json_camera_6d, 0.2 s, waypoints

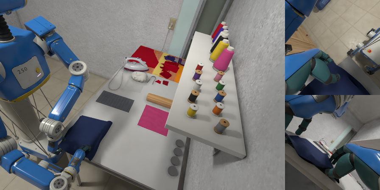R -319 324 892, 10 13 99, 36 -93 9, 26, tips 15 26 125, 21 67 126, 4 67 126. L -462 278 912, 6 21 98, 35 -92 18, 27, tips 15 -26 124, 21 -67 125, 4 -68 125. Base. Camera 917, 16 -72 -68
{"right": {"position": [-0.319, 0.324, 0.892], "rotation": [-0.927, -0.348, 0.139, 0.362, -0.928, 0.086], "gripper": 0.026, "thumb": [0.015, 0.026, 0.125], "index": [0.021, 0.067, 0.126], "middle": [0.004, 0.067, 0.126]}, "left": {"position": [-0.462, 0.278, 0.912], "rotation": [-0.936, -0.329, 0.125, 0.347, -0.921, 0.176], "gripper": 0.027, "thumb": [0.015, -0.026, 0.124], "index": [0.021, -0.067, 0.125], "middle": [0.004, -0.068, 0.125]}, "base": [0.000, 0.000, 0.000]}

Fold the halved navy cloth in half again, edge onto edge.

{"right": {"position": [-0.319, 0.325, 0.893], "rotation": [-0.927, -0.349, 0.138, 0.362, -0.928, 0.086], "gripper": 0.022, "thumb": [0.015, 0.030, 0.124], "index": [0.021, 0.064, 0.125], "middle": [0.004, 0.065, 0.125]}, "left": {"position": [-0.461, 0.280, 0.911], "rotation": [-0.936, -0.327, 0.126, 0.346, -0.922, 0.176], "gripper": 0.024, "thumb": [0.015, -0.027, 0.124], "index": [0.021, -0.065, 0.125], "middle": [0.004, -0.066, 0.125]}, "base": [0.000, 0.000, 0.000]}
